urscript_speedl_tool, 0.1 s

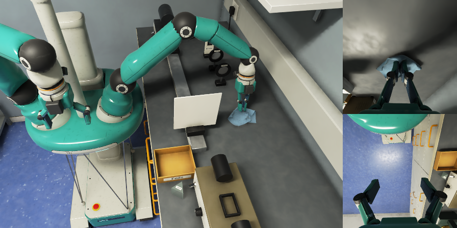R -289 554 465, 0 100 0, 99 0 16, 96. L 316 792 765, 4 97 -24, 99 0 15, 5. Camera 823, 0 74 67, 100 -1 0

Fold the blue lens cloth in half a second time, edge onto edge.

speedl(in_tool([0.000, 0.000, 0.000, 0.00, 0.00, 0.00]), a=5) # right
rq_move(0) # right
speedl(in_tool([0.000, 0.000, 0.000, 0.00, 0.00, 0.00]), a=5) # left
rq_move(242) # left
